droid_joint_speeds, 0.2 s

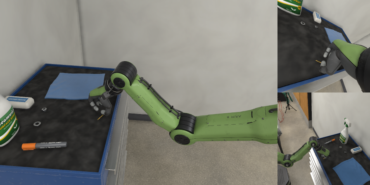R joints 51 22 84 -102 21, 645 -368 981, -1 -2 -100, 83 -56 0, 7, tips 17 30 106, 19 62 107, 6 43 69, -10 41 60. Torso joints 628. Camera 501 216 1451, 0 -85 -53, -100 -4 6

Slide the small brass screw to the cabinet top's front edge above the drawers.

[0.34, 0.01, -0.05, -0.25, -0.09, 0.93, 0.000, 0.002, 0.005, -0.004, -0.001, 0.005, 0.000, 0.001, 0.012, 0.000, -0.004, 0.015, 0.000]
